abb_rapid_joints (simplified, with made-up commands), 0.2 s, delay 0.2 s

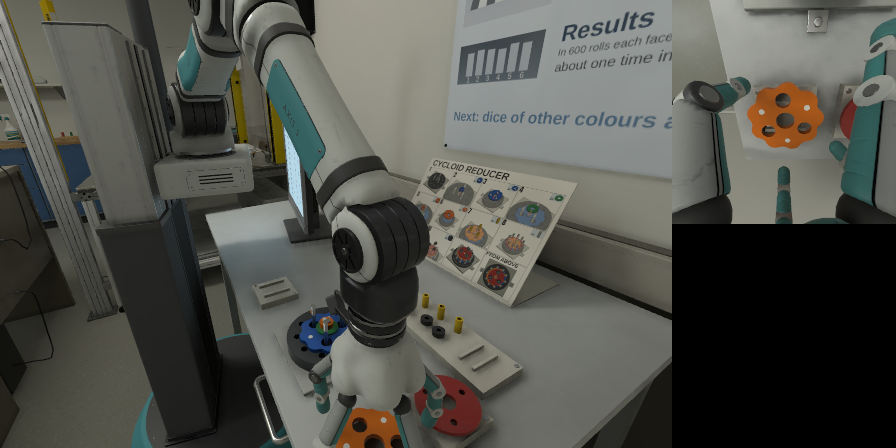R joints 71 59 77 0 44 -27, 267 -600 68, 0 0 -100, 73 -68 0, 123, tips 0 -70 147, 113 -37 129, 41 56 147, -41 56 147, -113 -37 129. Torso joints 671. Base. Camera 162 -835 436, 25 90 -37, 96 -28 -3
MoveAbsJ [70.9,59.0,76.6,-0.4,44.3,-27.4], v10, fine, tool0;
g_MoveTo 122.9;
Set_thumb [0.0,-69.6,146.9];
Set_index [112.6,-36.8,129.3];
Set_middle [40.9,56.0,146.9];
Set_ring [-40.9,56.0,146.9];
Set_little [-112.9,-36.8,129.1];
Set_torso [671.1];
Set_base [0.0,0.0,0.0];

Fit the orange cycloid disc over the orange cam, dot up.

MoveAbsJ [70.7,61.3,75.5,-0.4,43.1,-27.2], v100, fine, tool0;
g_MoveTo 123.0;
Set_thumb [0.0,-68.7,146.9];
Set_index [112.2,-36.5,129.6];
Set_middle [41.3,56.4,146.8];
Set_ring [-41.2,56.2,146.9];
Set_little [-112.9,-37.1,129.0];
Set_base [0.1,0.0,0.0];
